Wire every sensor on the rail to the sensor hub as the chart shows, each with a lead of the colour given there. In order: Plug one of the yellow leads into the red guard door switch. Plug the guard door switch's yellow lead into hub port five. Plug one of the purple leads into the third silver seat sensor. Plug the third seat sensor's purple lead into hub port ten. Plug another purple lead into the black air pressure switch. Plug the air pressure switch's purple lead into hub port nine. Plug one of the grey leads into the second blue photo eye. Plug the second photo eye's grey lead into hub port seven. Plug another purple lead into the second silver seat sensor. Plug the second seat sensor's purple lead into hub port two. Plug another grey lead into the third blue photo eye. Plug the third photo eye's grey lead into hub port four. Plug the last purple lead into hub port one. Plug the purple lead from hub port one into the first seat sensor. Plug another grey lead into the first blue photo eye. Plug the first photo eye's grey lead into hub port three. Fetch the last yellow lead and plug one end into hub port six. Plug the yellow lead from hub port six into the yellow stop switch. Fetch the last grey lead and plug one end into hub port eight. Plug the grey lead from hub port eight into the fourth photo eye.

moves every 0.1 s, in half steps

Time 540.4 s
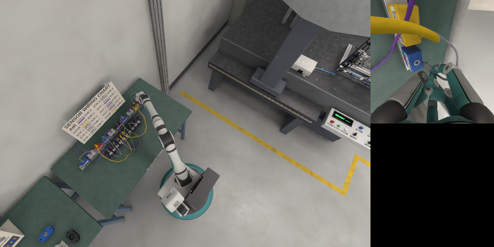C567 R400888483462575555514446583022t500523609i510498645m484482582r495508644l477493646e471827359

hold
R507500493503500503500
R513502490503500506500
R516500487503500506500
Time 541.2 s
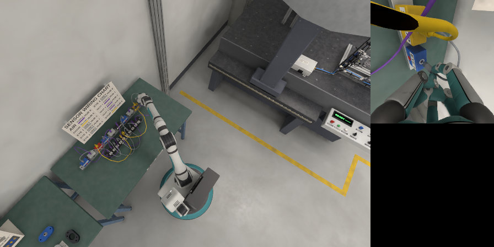C567 R403890480459571557517444581022t500523609i510498645m484482582r495508644l477493646e474823356

R501506499
R503506497
R503508497
R503510497
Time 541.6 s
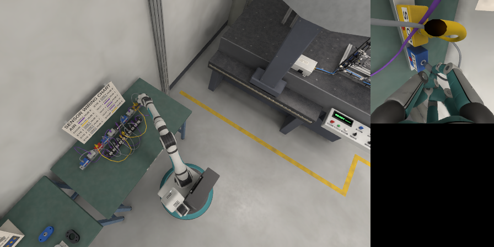C567 R403891480459571557517444581022t500523609i510499645m484482582r496509644l477493646e474823356

R501512496
R501512496
R503514497
R503516497
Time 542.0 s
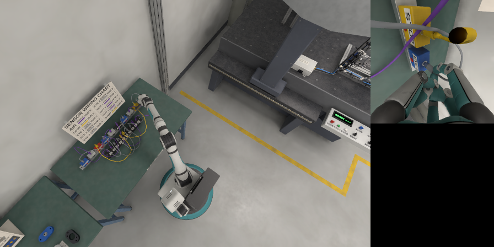C567 R404892480459571558517444581023t500523610i512500645m484482581r497511645l477493646e474822356

R503518497
R501520496
R503522494
R503524494
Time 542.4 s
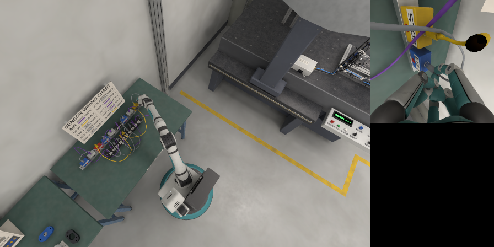C567 R404893479459570558517443581024t500523609i513502645m484482582r499513645l477493646e474822355

R503526497i490500495
R501528499r502489495
R503526497
R501526496
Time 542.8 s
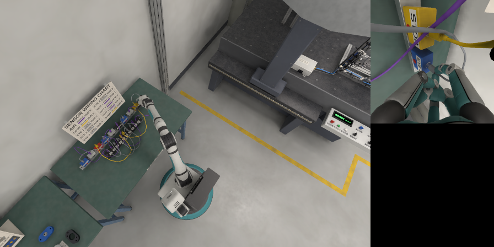C567 R404894479459570558517443580024t500523610i514503645m484482582r500513645l477493646e474822355

Rr501489495
hold
R500520500
R499504504
R494490508
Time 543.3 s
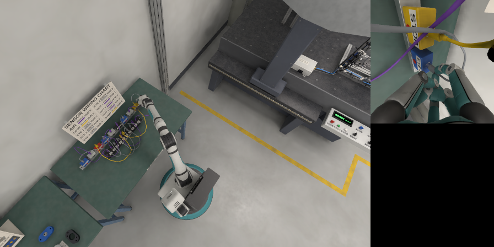C567 R404894479459570558517443581024t500523609i513502645m484482582r499513644l477493646e474822356

R496490507
Ri493503496r505493496
Ri494506496r506496496
R501498499
Ri506498500r496505500
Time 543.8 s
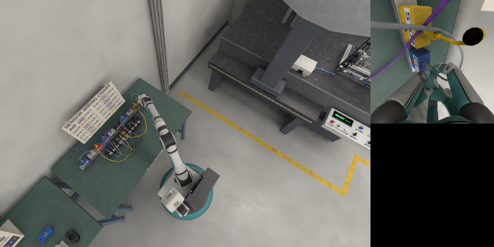C567 R403893480459571557517444581022t500523610i510499645m484482581r496509644l477493646e474823356

Ri506497500
Ri506497500r495505500
Ri505497501r496504501
Ri500499501r499500502
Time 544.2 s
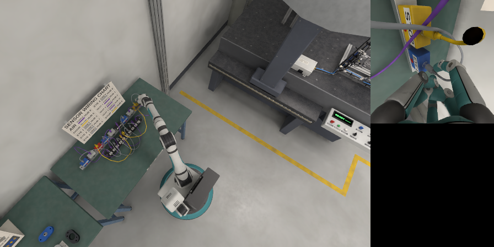C567 R403893480459571557517444581026t500523609i517496645m484482582r491514644l477493646e474823356

Ri498500501r501497501
Ri496501501r502497501
Rr501498501
Ri498500501
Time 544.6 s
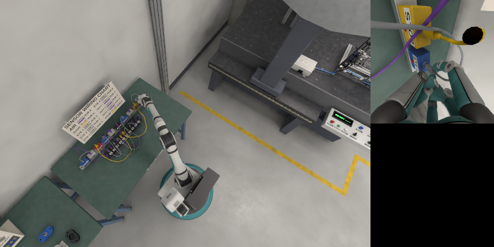C567 R403893480459571557517444581025t500523610i514496646m484482582r492512646l477493646e474823356

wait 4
R500498497
hold
hold
hold
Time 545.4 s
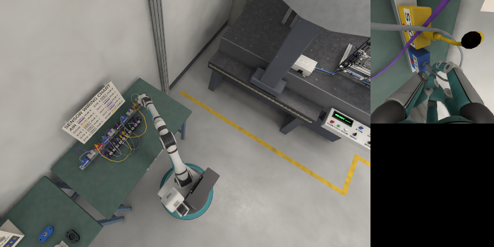C567 R403893480459571557517444581025t500523610i513496647m484482582r492512647l477493646e474823356

R514486480
R530474459
R544452439499498499500
R553440428494498494500
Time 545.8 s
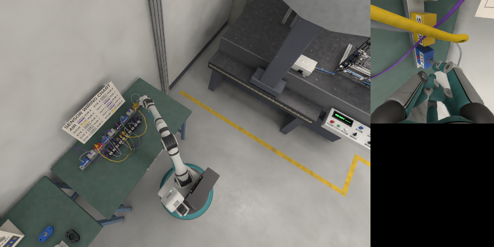C567 R409888472459572557516444582025t500523609i513496647m484482582r492512647l477493646e478816349

R563436421492498491500
R568440418489498489500
R573444420487498484500
R577448421486498483500
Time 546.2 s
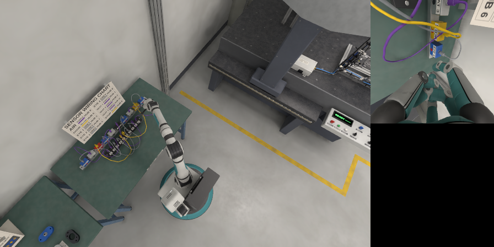C567 R423875455465578551510449585025t500523610i513496647m484482582r492512647l477493646e487805332

R578452420486498483500
R578452420485498482500
R578452420485500482500
R580452421486502483500
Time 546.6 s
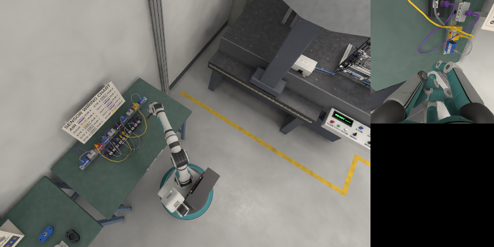C567 R440865437474587543504457590025t500523610i513496647m484482581r492512647l477493646e495799317

R577454421489504486500
R574456424492504486500
R566462435494504489500
R553470448496506493500
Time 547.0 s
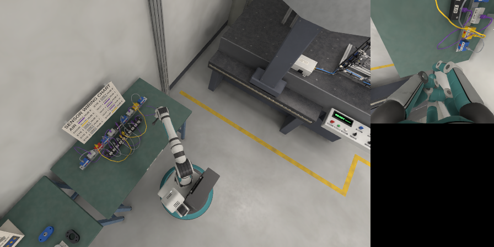C567 R456856421483591539502461592025t500523609i513496647m484482582r492512647l477493646e502797302

R538478462
R526484475
R513492487499502499500
hold
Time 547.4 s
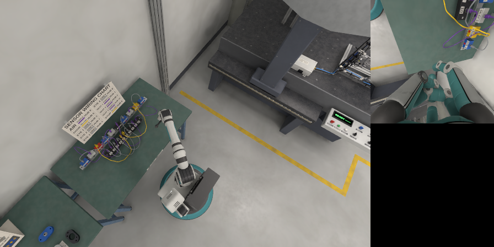C567 R462853415485591538504462592025t500523610i513496647m484482582r492512647l477493646e504798295

R501500501
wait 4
R501500501
hold
hold
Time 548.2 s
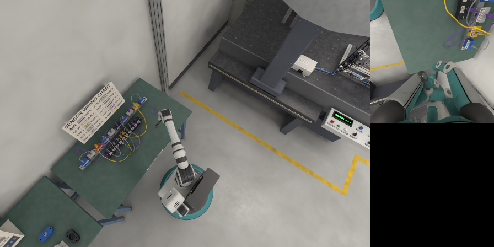C567 R462853415486591538504462592025t500523610i513496647m484482582r492512647l477493646e504798295

hold
Rt500475528i503499500m519527560r498502500l506502500
Rt500459536i506498500m522531561r496505500l503501500
Rt500458530i509497500m524533552r494508500l499499500
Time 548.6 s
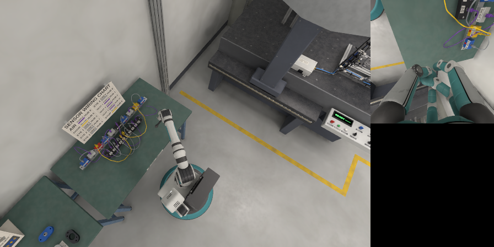C567 R462853415486591538504462592005t500501636i516495647m490491622r490513646l480494647e504798295

Rt500472511i511497500m523529523r493509500l493498500
Rt500483504i511496500m519520511r493509500l490497500
Rt500489500i512496500m515516505r493510500l489497500
Rt500487499i512496500m512514503r493510500l489496500
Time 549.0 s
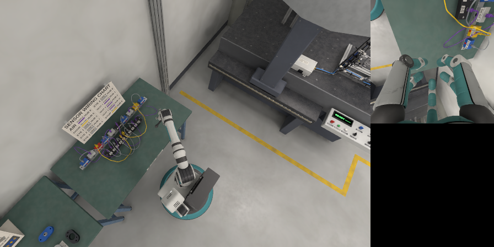C567 R462853415486591538504462592041t500471647i528491646m515522645r482524646l472491646e504798295

Rt500488499i512496500m509512501r493510500l489496500
Rt500487500i511496500m508511501r493510500l489496500
Rt500489500i511497500m507510500r493509500l489496500
Rt500489500i511497500m507510500r493509500l489496500
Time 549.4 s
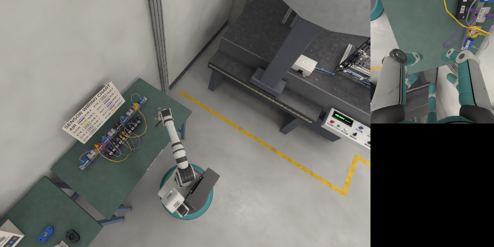C567 R462853415486591538504462592076t500454647i543486647m527537647r473537646l457486646e504798295

Rt500489500i511497500m507509500r493509500l488496500
Rt500489500i511496500m507509500r493510500l488497500
Rt500489500i511496500m507509500r493510500l488497500
Rt500489500i511496500m507510500r493510500l489497500
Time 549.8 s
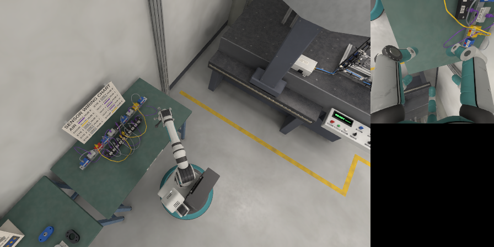C567 R462853415486591538504462592100t500441647i555482647m534547647r466547646l445482647e504798295

Rt500489500i511496500m507510500r493510500l489496500
Rt500488500i511496500m507510500r493509500l489496500
Rt500489500i511496500m507509500r493509500l489496500
Rt500490500i511497500m507509500r494509500l489496500
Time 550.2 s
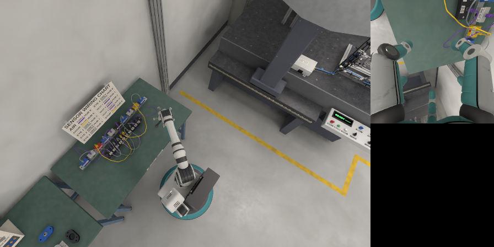C567 R462853415486591538504462592133t500425647i570477647m544560647r456560647l429477647e504798295

Rt500491500i511497500m507509500r494509500l489496500
Rt500491500i511497500m507509500r494509500l490497500
Rt500492501i510497500m505507500l490497500
Rm503505500r496505500l494498500
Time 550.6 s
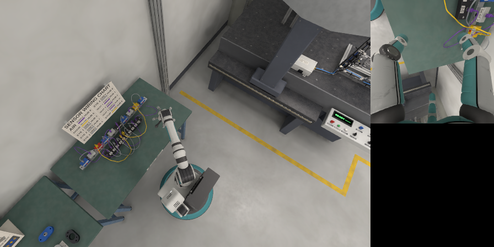C567 R462853415486591538504462592156t500415647i583473647m551570647r449570647l417473647e504798295

Ri503499500
Rt500496499
Rt500497499
hold
